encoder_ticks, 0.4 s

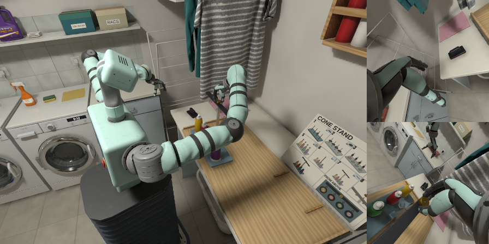R joints 92 30 -51 63 136 -99 -9, 533 15 317, 0 0 -100, -4 100 0, 24, tips 13 21 105, 20 58 106, 5 58 106. L joints 28 127 -37 128 88 -47 79, 382 443 227, 0 0 -100, -94 -34 1, 81, tips 13 10 103, 18 -89 104, 3 -90 105. Torso joints 299. Base. Camera -52 -672 861, 38 70 -60, 86 -51 -6
3098,2395,1473,2768,3593,923,1947,24,13,21,105,20,58,106,5,58,106,2364,3489,1627,3510,3051,1518,2944,81,13,10,103,18,-89,104,3,-90,105,299,0,0,2048

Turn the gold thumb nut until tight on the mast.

3098,2395,1473,2770,3593,923,1948,2,17,59,86,17,38,98,4,38,96,2365,3490,1627,3511,3051,1518,2944,81,13,10,103,18,-89,104,3,-89,105,299,0,0,2048
